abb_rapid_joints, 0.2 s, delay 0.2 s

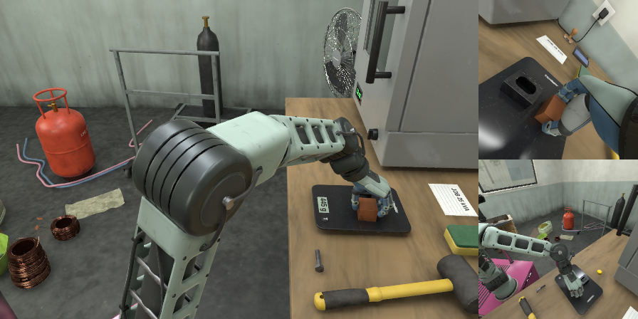R joints 36 13 44 106 -50 51 80, 855 -118 43, 0 0 -100, 70 -71 0, 38, tips 13 10 105, 18 61 105, 4 60 106, -10 60 102, -23 55 92. Camera 210 -440 626, 52 65 -55, 77 -64 -3
MoveAbsJ [35.8,12.9,44.2,105.8,-50.5,50.9,79.5], vmax, fine, tool0;
g_MoveTo 37.9;
Set_thumb [13.0,10.2,104.5];
Set_index [18.2,61.2,104.9];
Set_middle [4.0,60.2,105.8];
Set_ring [-10.3,59.7,102.5];
Set_little [-23.3,55.1,92.0];

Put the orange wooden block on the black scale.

MoveAbsJ [36.6,11.3,44.6,102.9,-46.8,53.1,75.1], vmax, fine, tool0;
g_MoveTo 62.4;
Set_thumb [12.9,-0.9,104.5];
Set_index [18.3,76.5,105.9];
Set_middle [4.0,77.0,105.7];
Set_ring [-10.3,77.1,102.5];
Set_little [-23.8,76.4,91.0];
